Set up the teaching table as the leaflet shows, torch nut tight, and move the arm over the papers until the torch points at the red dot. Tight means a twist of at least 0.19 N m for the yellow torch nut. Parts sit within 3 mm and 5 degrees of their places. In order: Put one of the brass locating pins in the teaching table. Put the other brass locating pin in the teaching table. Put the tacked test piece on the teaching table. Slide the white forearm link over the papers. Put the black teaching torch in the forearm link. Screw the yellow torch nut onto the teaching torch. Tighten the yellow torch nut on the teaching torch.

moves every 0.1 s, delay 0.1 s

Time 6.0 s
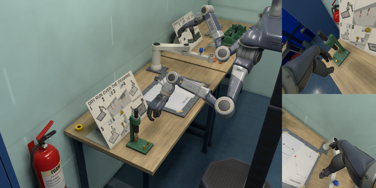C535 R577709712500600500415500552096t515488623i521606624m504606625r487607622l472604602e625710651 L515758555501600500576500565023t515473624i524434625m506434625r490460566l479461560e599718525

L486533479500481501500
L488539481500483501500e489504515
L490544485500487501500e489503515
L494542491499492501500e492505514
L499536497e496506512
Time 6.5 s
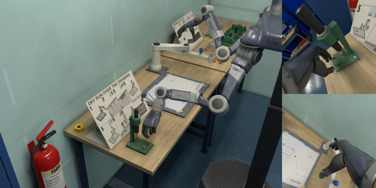C535 R577709712500600500415500552096t515488623i521606624m504606625r487607622l472604602e625710651 L508779545501600500554499584023t515473624i524434625m506434625r490460566l479461560e594721532

L502528500e498505509
L502520501
L502511501
hold
hold
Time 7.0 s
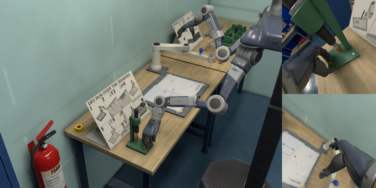C535 R577709712500600500415500552096t515488623i521606624m504606625r487607622l472604602e625710651 L508791545500600500553500585023t515473624i524434625m506434625r490460566l479461560e593723536

hold
hold
hold
L502497501
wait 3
L502500499t500494500i500504500m500505500
L502501498
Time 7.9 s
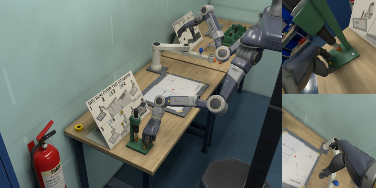C535 R577709712500600500415500552096t515488623i521606624m504606625r487607622l472604602e625710651 L508791545500600500553500585023t515473624i524434625m506434625r490460566l479461560e593723536

Lm500505500
Lt500495500i500504500m500505500
Lt500496500m500505500
Lt500496500i500504501
Lt500499499i500500501m500501499
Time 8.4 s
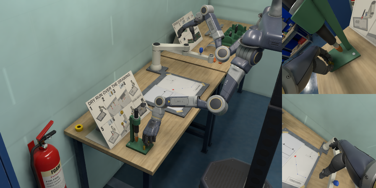C535 R577709712500600500415500552096t515488623i521606624m504606625r487607622l472604602e625710651 L508792544500600500553500585008t515465625i524440625m506443626r490460566l479461560e594723536

Lt500495498i500501499m500502498r500500499l500500499
Lt500494498i499502499r500500497l500500497
L502498500i499503499
L502494500i499503499m500502500r500500497
L502489500r500500497l501499498
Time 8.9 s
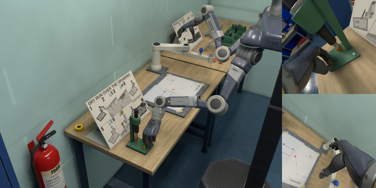C535 R577709712500600500415500552096t515488623i521606624m504606625r487607622l472604602e625710651 L508791544500600500553500585005t515463624i523440626m506444624r490460564l479461557e594723536

L501483500l501499498
L501480500r500500497l501499498
L501481500t500495499m500502499l500500498
L502485500501499500500i500503499r500499498l500500498
L502491500
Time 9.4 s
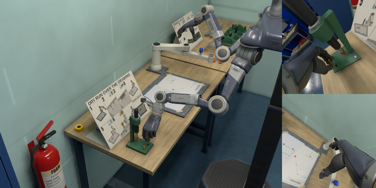C535 R577709712500600500415500552096t515488623i521606624m504606625r487607622l472604602e625710651 L508783544500600500553500585005t515463624i523441625m506444625r490460560l479460554e594722534

L501496501500500500500r499499498l500499499
Lt501494498i499504499m500503499r499499498l500499499
Ll500499499
L503499501t501493498r500499499
L507498507500503500500t500493498r500499499l500500499
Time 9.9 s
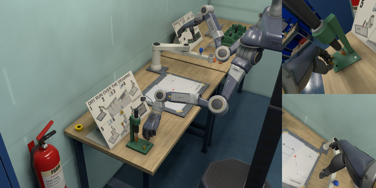C535 R577709712500600500415500552096t515488623i521606624m504606625r487607622l472604602e625710651 L508781544500600500552500585005t515462624i524441625m506444625r490458558l478459552e594722534

L513498516500506500500i499505498e507503497
L521497527500510501500r500499499e513507497
L527496536500513501500e517510499
L530496542500515500500l500499499e517510501
L530496544499516500500e514509503
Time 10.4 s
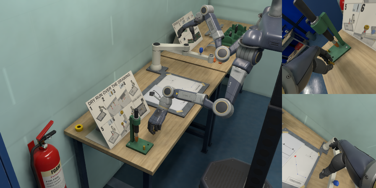C535 R577709712500600500415500552096t515488623i521606624m504606625r487607622l472604602e625710651 L517780557499600500566500575004t515462624i523441625m506444625r490457557l478459551e600725532

L529496545500516500500e511508504
L529497546500516500500e508507504
L528497546500517500500e504505505
L527496547500517500500e500504507
L525496548500517500500e495503509
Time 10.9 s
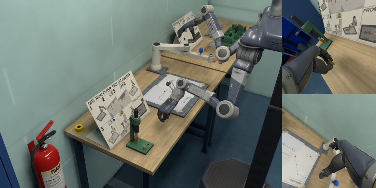C535 R577709712500600500415500552096t515488623i521606624m504606625r487607622l472604602e625710651 L533779582499600500586501551004t515462624i523441625m506444625r490457556l478458551e607730534

L523496549500517500500e491502511
L522496550500517500500e488502514
L520496550500517500500e486502517
L517496551500517500500e483501520
L514495551500517500500e480499522
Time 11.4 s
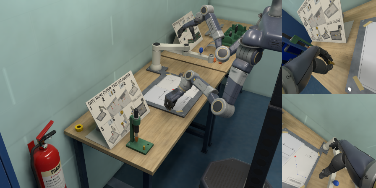C535 R577709712500600500415500552096t515488623i521606624m504606625r487607622l472604602e625710651 L544777609499600499598501522004t515462624i523441625m506444625r490457556l478458551e602731540

L511495552500517500500e477497525
L507496553500517500500e475495528
L503496553500517501500e474492530
L498496552500517501500e473489531
L494496552501516500500e474486533
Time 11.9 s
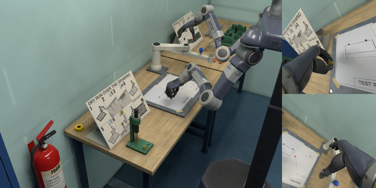C535 R577709712500600500415500552096t515488623i521606624m504606625r487607622l472604602e625710651 L548775637498600498599502489004t515462624i523441625m506444625r490457556l478458551e590729555

L492495552501516500500e476484535
L491495552501516501500e478482536
L490497552501516501500
L490500551500516501500
L491506548500515500500
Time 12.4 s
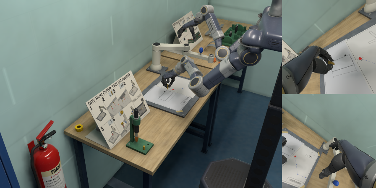C535 R577709712500600500415500553096t515488623i521606624m504606625r487607622l472604602e625710651 L544774666498600499592502460004t515462624i523441625m506444625r490457556l478458551e578720575

L493520535501511500500
L496532520501506501500
L498531507501502501500e506502514
L499521500
L499510498
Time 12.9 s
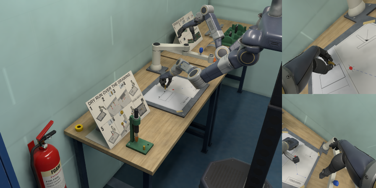C535 R578709712500600500415500553096t515488623i521606624m504606625r487607622l472604602e625710651 L542786680498600499585501447004t515462624i523441625m506444625r490457556l478458551e578717590

L500504498
hold
hold
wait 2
L501499498
hold
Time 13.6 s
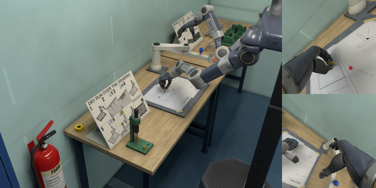C535 R577709712500600500415500552096t515488623i521606624m504606625r487607622l472604602e625710651 L541788680497600499585502448004t515462624i523441625m506444625r490457556l478458551e579717590

hold
hold
L500500499
L499501498499500501500
L500501498
L501501499
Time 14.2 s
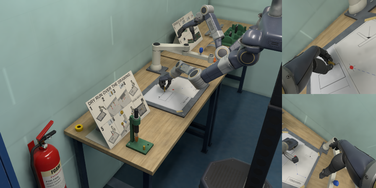C535 R577709712500600500415500552096t515488623i521606624m504606625r487607622l472604602e625710651 L541789679497600499585502448004t515462624i523441625m506444625r490457556l478458551e579718590

L501502500
L501502500
L501503499
L501505499
L501506499
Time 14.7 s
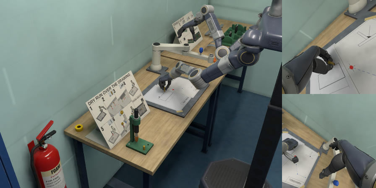C535 R578709712500600500415500552096t515488623i521606624m504606625r487607622l472604602e625710651 L541790680496600499585502448004t515462624i523441625m506445625r490457556l478458551e579718591

L501507499
L501505499t502492498r500500499
Lm500500501
hold
hold
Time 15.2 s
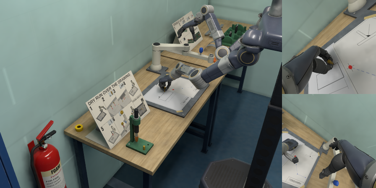C535 R578709712500600500415500552096t515488623i521606624m504606625r487607622l472604602e625710651 L541792680497600499585502448003t514461624i524440625m506446625r490457556l478458551e580718591

Lt502494498i499505499
hold
Lt502496498i499504499m500499500r500500501l501501501
L500498498t502497499
L500494498r500501502l501501502
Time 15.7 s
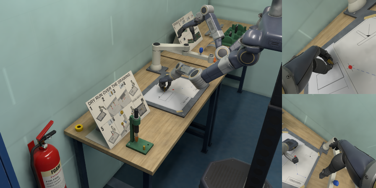C535 R578709712500600500415500552096t515488623i521606624m504606625r487607622l472604602e625710651 L541792680497600499585502448003t515461624i524439626m506446625r490457556l478458551e580718591

Lt502496499i499506498
Lt502496499
L502498500
hold
hold
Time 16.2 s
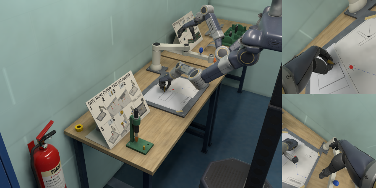C535 R577709712500600500415500552096t515488623i521606624m504606625r487607622l472604602e625710651 L541790679497600499585502448004t515462624i524440625m506445625r490458558l478459552e579718591

L501499499501500499500
L501499499502500499500
L501499499503500499500
L501499499503500499500
L501499498503500500500
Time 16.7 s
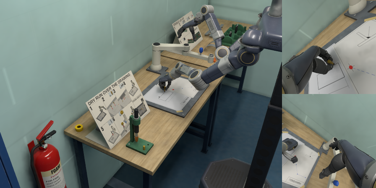C535 R577709712500600500415500552096t515488623i521606624m504606625r487607622l472604602e625710651 L541790679498600502585502448004t515462624i524440625m506445625r490458558l478459553e579719590

L501499498503500500500
L501499499503500499500
L501499499503500499500
L501499499503500499500
L501499499503500499500
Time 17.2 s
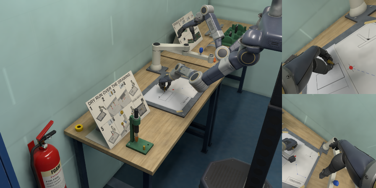C535 R577709712500600500415500552096t515488623i521606624m504606625r487607622l472604602e625710651 L541790679499600507585504448004t515462624i524440625m506445625r490458558l478459553e580720587

L501499499503500499500
L502499499503500500500
L502500499503500500500
L501500499502500499500
hold
